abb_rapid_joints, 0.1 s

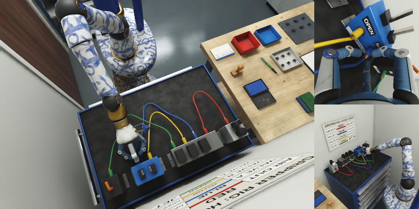R joints 54 33 45 107 13 -7 20, 691 -147 51, 85 -1 -53, 27 -86 44, 25, tips 0 -21 133, 18 10 132, -18 11 133. Torso joints 490. Base. Camera 767 -82 786, -33 13 -94, 40 92 -1
MoveAbsJ [54.1,33.4,45.3,106.5,13.0,-7.2,19.6], vmax, fine, tool0;
g_MoveTo 25.4;
Set_thumb [0.0,-20.8,132.5];
Set_index [17.6,10.3,132.3];
Set_middle [-18.0,10.6,132.8];
Set_torso [490.0];
Set_base [0.0,0.0,0.0];

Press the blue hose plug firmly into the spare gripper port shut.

MoveAbsJ [54.5,33.4,45.7,106.9,12.9,-7.3,19.6], vmax, fine, tool0;
g_MoveTo 26.1;
Set_thumb [0.0,-21.1,132.5];
Set_index [18.2,10.2,132.3];
Set_middle [-18.3,10.5,132.7];
Set_base [0.2,0.0,0.0];
